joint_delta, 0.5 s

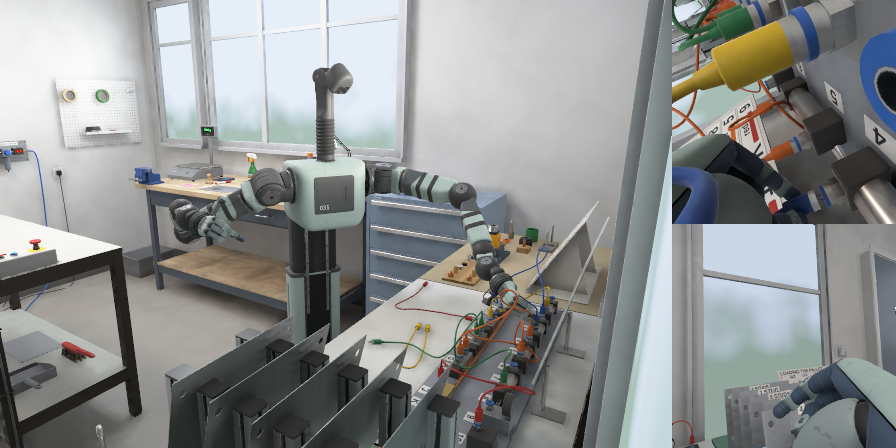R joints 148 125 58 121 38 -10 -53, 445 -390 318, 57 72 -41, 81 -38 46, 17, tips 12 19 105, 13 60 105, 5 37 62, -8 34 55. L joints 86 40 49 67 -18 22 -136, 721 313 83, 75 48 -46, -59 80 -12, 0, tips 8 -31 104, 13 -50 106, 5 -37 52, -8 -36 46. Torso joints 788. Base. Camera 1555 -587 632, -90 37 -25, 38 92 -1

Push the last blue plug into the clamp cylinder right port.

R501497498501499503502499t500500500i499500500m500500500r500500500 L485498495482490490505499t508472487i506532483m500500500r500500500 B500500500
